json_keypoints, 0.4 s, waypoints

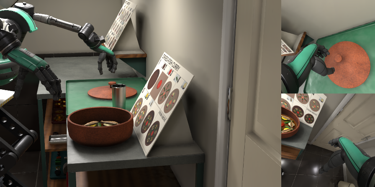R 340 -400 247, 1 0 -100, 100 0 1, 96, tips 15 -12 123, 21 106 124, 4 106 125, -13 107 122, -28 104 102. L 389 492 115, -1 0 -100, -71 -70 1, 53, tips 15 -13 124, 21 -81 125, 4 -81 125, -13 -82 122, -28 -84 109. Base. Camera 736 -1566 582, -9 96 -27, 100 9 0
{"right": {"points": [339.1, -400.0, 367.1, 282.0, -400.0, 246.6, 398.0, -400.1, 247.6], "thumb": [15.0, -12.1, 123.1], "index": [21.1, 105.7, 124.2], "middle": [4.0, 106.3, 125.3], "ring": [-12.5, 106.7, 121.6], "little": [-28.1, 104.4, 102.2]}, "left": {"points": [389.8, 492.7, 234.6, 362.8, 466.5, 114.9, 414.6, 517.9, 114.2], "thumb": [15.3, -12.8, 124.3], "index": [20.8, -80.5, 125.4], "middle": [4.3, -80.9, 125.3], "ring": [-12.6, -81.9, 121.8], "little": [-27.7, -83.8, 108.8]}, "base": [0.0, 0.0, 0.000]}

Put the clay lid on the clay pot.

{"right": {"points": [339.3, -399.8, 367.0, 282.2, -399.8, 246.6, 398.2, -399.9, 247.5], "thumb": [14.9, -12.0, 123.1], "index": [21.1, 105.6, 124.3]}, "left": {"points": [414.0, 480.5, 193.3, 387.1, 454.3, 73.7, 438.9, 505.7, 73.0], "thumb": [15.9, -12.6, 124.3], "index": [20.7, -80.5, 125.5], "middle": [4.3, -80.4, 125.4], "ring": [-12.6, -81.7, 121.7]}}
